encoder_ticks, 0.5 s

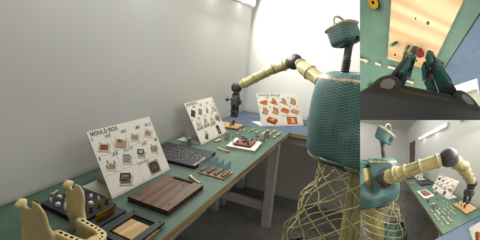R joints 120 31 25 74 -45 -58 6, 893 -400 964, 0 0 -100, 13 -99 0, 22. Torso joints 681. Base. Camera -273 1917 1487, 58 -78 -22, -79 -61 4
3414,2402,2334,2889,1537,1386,2118,22,681,0,0,2048

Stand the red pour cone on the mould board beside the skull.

3388,2398,2329,2884,1538,1411,2117,34,681,0,0,2048
